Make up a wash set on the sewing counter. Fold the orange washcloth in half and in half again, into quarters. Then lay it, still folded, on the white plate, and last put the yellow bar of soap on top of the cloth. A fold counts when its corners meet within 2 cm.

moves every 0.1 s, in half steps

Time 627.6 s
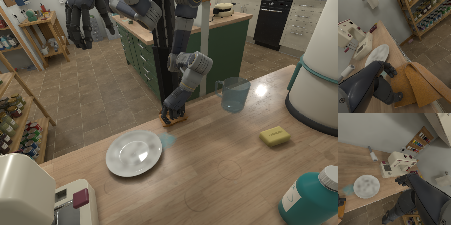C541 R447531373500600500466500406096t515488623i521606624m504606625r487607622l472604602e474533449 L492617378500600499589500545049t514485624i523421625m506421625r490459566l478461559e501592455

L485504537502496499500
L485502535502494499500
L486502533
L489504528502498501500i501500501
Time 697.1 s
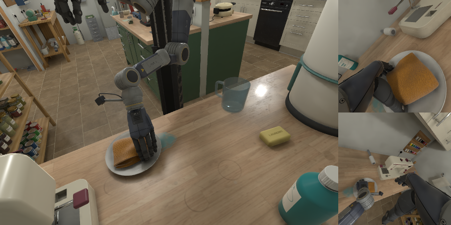C541 R447516373500600500466500406096t515488623i521606624m504606625r487607622l472604602e474519449 L462616342500600500473500596096t515516621i521399625m504397625r488404622l472403606e501571432

L498496508504500499500t500501500i500496499m500497499r500495499l500495498
L496494513510500501500t500504498i500489496m500491497r500486496l500488493
L497496511510500503500t500506496i500486493m500487494r500480494l500487492
L498496508506500502500t500505497i500488494m500489495
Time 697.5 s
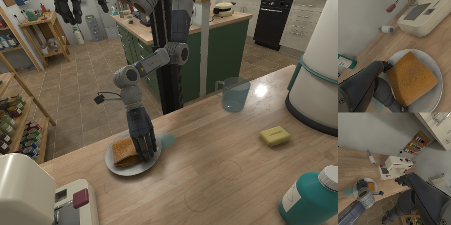C541 R447516373500600500466500406096t515488623i521606624m504606625r487607622l472604602e474519449 L461616344499600506473494596096t515521618i521388620m504387621r488388617l473393601e500570432

L498496508504500501500i500494496
L498496508504500501500l500496497
L498498506506500502500l500496497
L498496506
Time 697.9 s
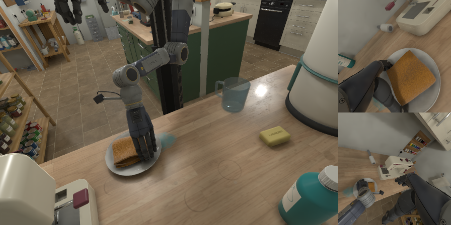C541 R447516373500600500466500406096t515488623i521606624m504606625r487607622l472604602e474519449 L461616345498600510473490596096t515522617i521384618m504383619r488383616l473390598e500570431

L499492504502500501500l499496497
L499486502
L500472500
L502458501
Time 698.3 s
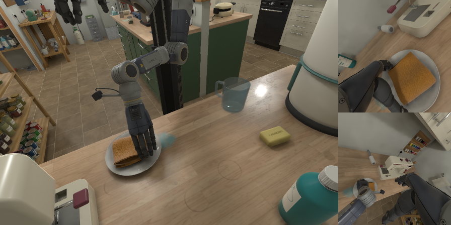C541 R447516373500600500466500406096t515488623i521606624m504606625r487607622l472604602e474519449 L461611345498599510473490596096t515522617i521384618m504383619r488383616l472386595e499570431

L508442500
L519430499498500499500
L540436498492502498500
L560448495490502497500
